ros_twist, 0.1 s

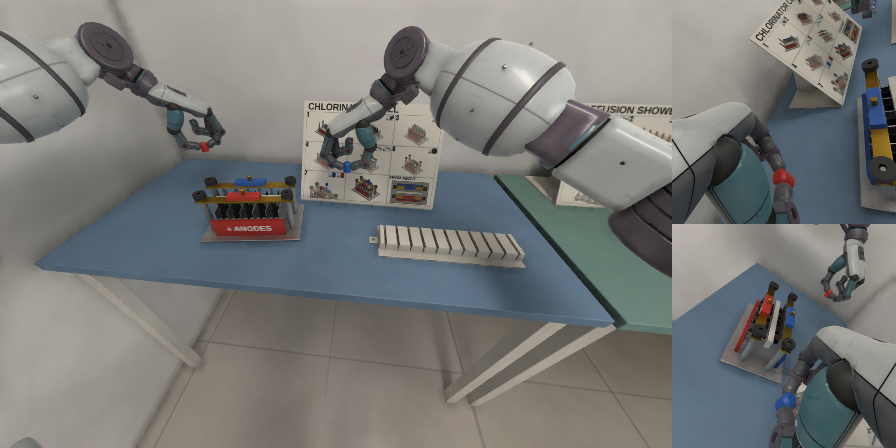R 749 199 160, 0 -1 -100, -19 98 -1, 6, tips 24 38 133, 27 74 135, 9 56 79. L 706 617 169, 1 1 -100, -84 54 0, 6, tips 24 -38 133, 27 -73 135, 9 -56 79. Camera 254 31 423, 71 28 -65, 37 -93 0

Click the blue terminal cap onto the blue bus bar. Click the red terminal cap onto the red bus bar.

right_twist: {linear: {x: -0.051, y: 0.123, z: 0.027}, angular: {x: 0.00, y: 0.00, z: 0.00}}
right_gripper: {position: 0.000}
right_thumb: {thumb_x: 0.000, thumb_y: 0.000, thumb_z: 0.000}
right_index: {index_x: 0.000, index_y: 0.000, index_z: 0.000}
right_middle: {middle_x: 0.000, middle_y: 0.000, middle_z: 0.000}
left_twist: {linear: {x: -0.136, y: 0.019, z: -0.003}, angular: {x: 0.00, y: 0.00, z: 0.00}}
left_gripper: {position: 0.000}
left_thumb: {thumb_x: 0.000, thumb_y: 0.000, thumb_z: 0.000}
left_index: {index_x: 0.000, index_y: 0.000, index_z: 0.000}
left_middle: {middle_x: 0.000, middle_y: 0.000, middle_z: 0.000}
